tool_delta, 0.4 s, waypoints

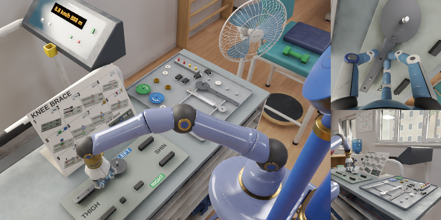R -228 1094 679, 7 99 14, 73 4 -68, 19, tips 0 -28 147, 13 7 143, -7 8 144. Base. Camera 1138, 1 72 69, 100 -1 0

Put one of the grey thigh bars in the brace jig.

R499500505500500500485t500522490i501489497m499484495 B500500500
